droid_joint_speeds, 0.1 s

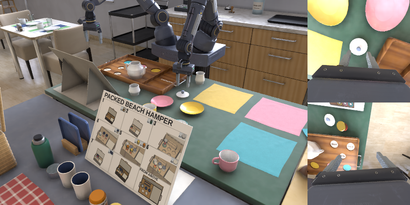R joints 27 26 0 83 -20 63 -29, 461 -457 222, 0 0 -100, 18 -98 0, 110. L joints -8 40 -19 114 -18 26 22, 413 235 75, 0 -1 -100, 22 -98 1, 48. Torso joints 575. Base. Camera 1486 924 711, -66 -56 -51, -63 77 -3

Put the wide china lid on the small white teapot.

[0.00, 0.00, 0.00, 0.00, 0.00, 0.00, 0.00, 0.00, 0.07, 0.31, 0.01, -0.08, 0.01, -0.19, 0.02, 0.66, 0.000, 0.000, 0.000, 0.00]
